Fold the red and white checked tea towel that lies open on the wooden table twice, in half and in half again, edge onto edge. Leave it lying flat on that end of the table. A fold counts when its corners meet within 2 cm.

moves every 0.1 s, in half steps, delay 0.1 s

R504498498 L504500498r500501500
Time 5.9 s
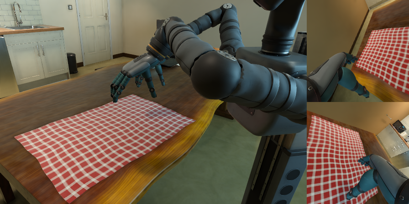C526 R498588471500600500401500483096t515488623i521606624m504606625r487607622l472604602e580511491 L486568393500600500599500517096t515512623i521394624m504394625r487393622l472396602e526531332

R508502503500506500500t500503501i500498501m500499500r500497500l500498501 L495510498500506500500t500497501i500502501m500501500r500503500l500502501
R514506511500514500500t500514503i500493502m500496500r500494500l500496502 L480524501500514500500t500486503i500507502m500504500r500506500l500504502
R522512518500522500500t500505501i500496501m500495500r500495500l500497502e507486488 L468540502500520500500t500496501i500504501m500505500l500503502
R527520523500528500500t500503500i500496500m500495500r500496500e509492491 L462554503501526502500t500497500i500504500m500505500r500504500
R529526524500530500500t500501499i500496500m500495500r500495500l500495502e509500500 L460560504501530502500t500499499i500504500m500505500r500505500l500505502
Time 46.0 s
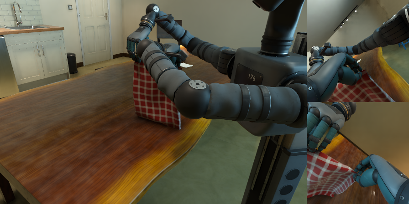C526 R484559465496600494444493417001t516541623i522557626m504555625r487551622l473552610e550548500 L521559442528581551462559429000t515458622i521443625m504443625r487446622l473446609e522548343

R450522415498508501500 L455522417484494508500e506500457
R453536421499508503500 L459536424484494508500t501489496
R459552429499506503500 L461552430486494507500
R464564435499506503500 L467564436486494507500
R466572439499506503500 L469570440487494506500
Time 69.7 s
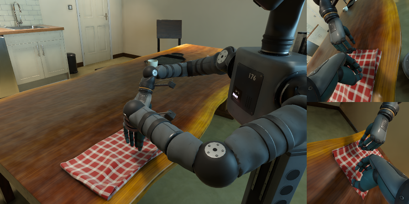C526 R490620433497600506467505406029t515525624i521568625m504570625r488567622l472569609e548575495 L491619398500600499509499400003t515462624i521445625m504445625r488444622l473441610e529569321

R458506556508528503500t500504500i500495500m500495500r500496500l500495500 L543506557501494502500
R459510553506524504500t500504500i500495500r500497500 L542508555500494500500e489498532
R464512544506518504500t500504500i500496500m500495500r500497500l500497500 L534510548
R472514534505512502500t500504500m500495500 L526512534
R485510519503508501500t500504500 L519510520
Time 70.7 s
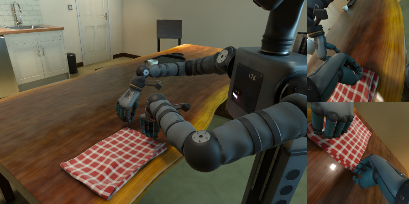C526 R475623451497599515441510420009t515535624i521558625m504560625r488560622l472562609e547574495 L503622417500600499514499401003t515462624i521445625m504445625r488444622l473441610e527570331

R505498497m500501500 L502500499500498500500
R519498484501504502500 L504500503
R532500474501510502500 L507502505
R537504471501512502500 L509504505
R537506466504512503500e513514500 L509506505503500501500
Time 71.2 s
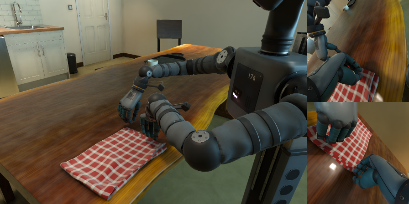C526 R478623448497599515438510422010t515534624i521559625m504560625r488560622l472562609e549573496 L503622417500600499515499401003t515462624i521445625m504445625r488444622l473441610e527571331

R534508464504512503500e517570476 L511512504
R528516471502516504500e528616448 L512520503
R522524485503516501500e530606443 L513526500500498500500
R513524494503510501500e518562460 L511524499
R505518496e508528480 L506518499
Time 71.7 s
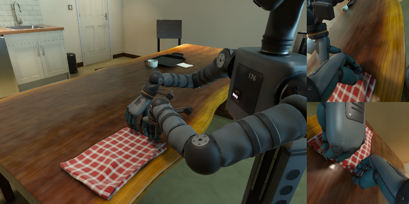C526 R486627441497598518428510432010t515534624i521559625m504560625r488560622l472562609e556591488 L506627419500600500515500401003t515462624i521445625m504445625r488444622l473441610e528573332

Re502510490 L504508498
L504502498
hold
R504500498
R504500500 L502500499
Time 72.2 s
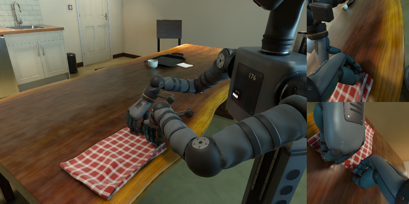C526 R486630441497598519427510433010t515534624i521559625m504560625r488560622l472562609e557595486 L507630419500600500516500401003t515462624i521445625m504445625r488444622l473441610e528575332

R505502502 L502504499
R506506504 L504506498
R505510502 L504506498t500500501m500499500
R503512501
R504512503501500497500i500501501 L502508499
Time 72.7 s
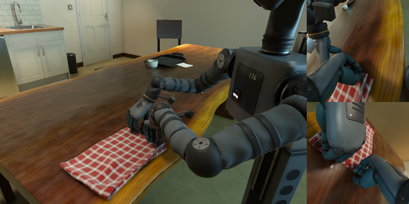C526 R487630441496598518427509433010t515534624i521559625m504560625r488560622l472562609e559595486 L507630419500600500516501401003t515462624i521445625m504445625r488444622l473441610e528575332

R505510502 L501508497
L505508496
R505510502i500503501 L506506495499502498500
R505508502 L511506495t501501500
L513506494500502500500
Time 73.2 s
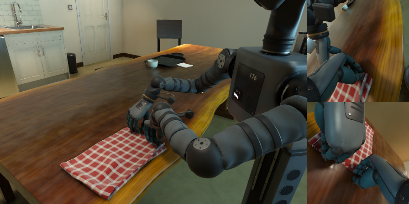C526 R487630441496598518427509433009t515534624i521557625m504560625r488560622l472562609e558595486 L507630419500600500515501401002t514461625i521445625m504444625r488444622l473441610e528575332

Ri500504502 L515506490500504500500t502502500m500500501
R505506502 L515504490
L514504491499502498500t502503501
Ri501504501 L512506492t502503501
Lt502504501
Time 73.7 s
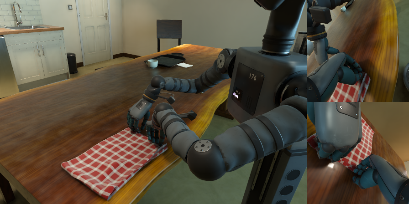C526 R487630441496598518427509433010t515534624i521558626m504560625r488560622l472562609e558595486 L509630417500600501513501401001t514461624i521445625m504444626r488444622l473441610e529575330

Ri501504501
L505504497
Ri500504501
Ri500505501 Lt503504501m500499500
hold
R504494500 L505492496t503504501
R504472500e490510489 L505470496t502504501
R489454510497498499500t500497500i500505500m500502500r500503500l500503500e482518477 L503450483t501507501i500496500m500496500r500496500l500497500
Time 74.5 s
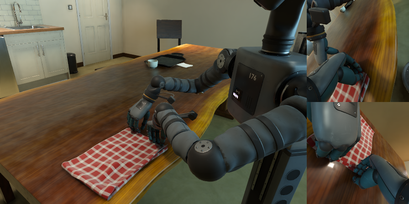C526 R487630441497598518427510433010t515534624i521559625m504560625r488560622l472562609e558594486 L510630417500600500512500401003t516462624i521445625m504444625r488444622l473441610e529575329

R468450531493494499500i500500499e471506481 L501442457500496500500t498503500
R449462551489492496500t500495500i500502499m500505500r500506500l500506500e462488494 L501446433500492500500t498503500i500494500m500495500r500495500l500495500
R436480565485490496500r500504500 L501456420500490500500t498503499i500494500m500495500r500495500l500494500
R435492567485488496500t500495501i500504500m500506501r500505500l500505500 L500468418500490500500m500496500r500496500
R445498560485490496500 L502476426499492498500t499505500i500494500m500494500r500494500l500494500
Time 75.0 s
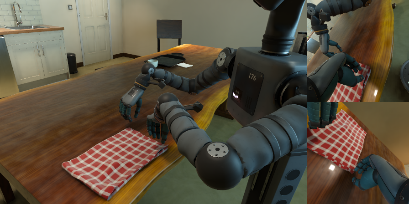C526 R477620452499600510431506428020t515529624i521565625m504564625r488565622l472567609e550594483 L510616404500600500517500402016t516469625i521439625m504438625r488438621l472436610e531568316

R457500548490492498500t500496500i500503500m500504500r500504500l500503500 L502482439497494499500t500503500i500496500m500496500r500496500l500497500
R466504536496494500500r500502500 L502488454t500505500i500495500m500495500r500495500l500495500
R480504523497498499500 L501494470500498500500t500503500
R493502508t500499500 L502498486
hold
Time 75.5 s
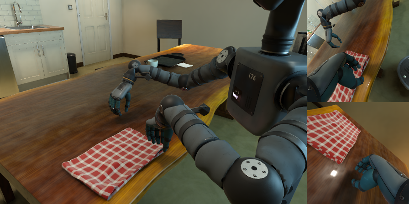C526 R465621463501600500437501423029t515525624i521569625m504569625r488570622l472571609e540589482 L510611389500600500523500403029t515475624i521431625m504431625r488431622l472429610e538565304

R502500499501500502500
hold
R504498498
R508488503500502500500t500498500i500503500m500503500r500503500l500503500 L503492496500496500500t500503500i500497500m500498500r500497500l500498500
R514468511 L506482488500492500500
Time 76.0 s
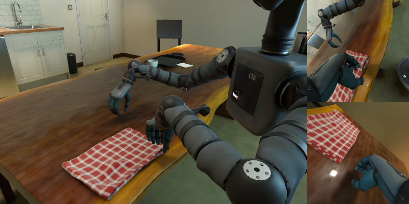C526 R464621464501600500437501423030t515524624i521569625m504569625r488570622l472571609e540589482 L510611389500600500523500403030t515476624i521431625m504430625r488430622l472428610e539565304

R522448523500504500500t500495500i500506500m500505500r500506500l500506500 L507470479500490500500t500505500i500496500m500496500r500496500l500495500
R532432533500506500500t500494500i500506500m500505500r500506500l500506500 L510460471500486500500t500506500i500495500m500494500r500495500l500494500
R543426543500508500500r500504500 L513458463500480500500t500504500
R549428552500510500500t500491500i500508500m500508500r500507500l500508500e528476531 L516460455500476500500t500508500i500492500m500492500r500492500l500492499
R555436558500510500500t500496500i500503500m500504500r500503500l500503500e531480527 L515462448500474500500t500503500i500497500m500497500r500497500l500497499
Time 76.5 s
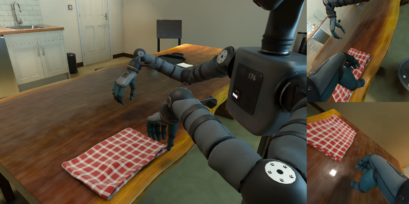C526 R471606471500600500433501426043t515518624i521576625m504576625r488577622l472579609e545583489 L511603383500600500535500406043t515482624i521424625m504424625r488424622l472421610e543560298

R557446561500512500500t500492500i500507500m500508500r500508500l501507500e535482525 L514468446500472500500t500508500i500493500m500493500r500493500l500493500
R556458560501510497500t500497500i500502500m500502500r500503500l501502500e532486520 L515476448499474498500t500503500i500498500m500498500r500497500l500498500
R550470553501508497500t500492500i500507500m500507500r500508500l501504500e528488516 L516482455499478498500t500508500i500493500m500493500r500492500l500494500
R542478544500508500500t500497500i500503500m500503500r500503500l500502500e530486516 L513488463500484500500t501503500i500497500m500497500r500497500l500498500
R533486535500506500500t500492500i500508500m500508500r500507500l500507498e530484516 L510492471498488501500t501507500i500492500m500492500r500493500l501496499
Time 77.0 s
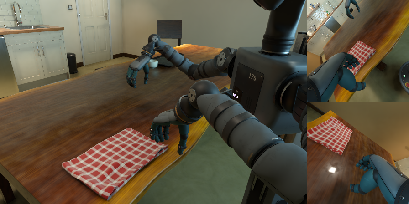C526 R485593488500600500426501433059t515509624i521584626m504584625r487585622l473586609e554579495 L515595369501600500557500418058t514490625i521417625m504417625r487416622l472413609e555555288

R522492523t500489500i500511500m500511500r500510500l499510496e519486511 L506494479499492498500t500511500i500489500m500489500r500490500l500491497
R511496508t500488500i500512500m500512500r500512500l500510496 L502498490500496500500t500513500i500488500m500488500r500488500l500489496
Rl500505498 Li500492500m500492500
hold
Rl500501500 L504500498
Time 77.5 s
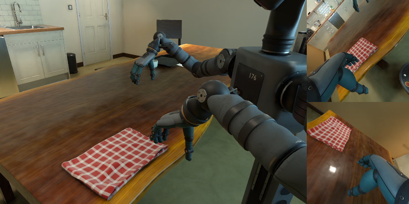C526 R490591493500600500424500435089t514495624i522599626m504599625r487599622l472598605e559577497 L516594365500600500562500422088t515505625i521402625m504402626r487401622l472401605e559554285

hold
hold
R504498498
hold
hold
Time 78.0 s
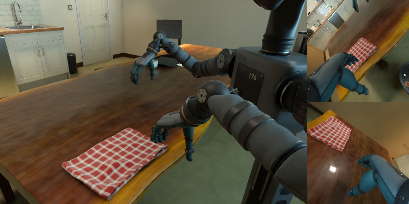C526 R490591493501600500424501435090t514494624i522599626m504599625r487600622l472598606e559577497 L516594365500600500562500422090t515506625i521401626m504401626r487401622l472402606e559554285

hold
hold
hold
hold
hold
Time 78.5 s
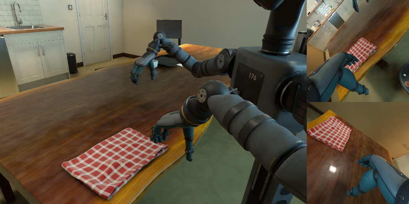C526 R490591493501600500424501435090t514494624i522599626m504599625r487600622l472598606e559577497 L516594365500600500562500422090t515506625i521401626m504401626r487401622l472402606e559554285

done
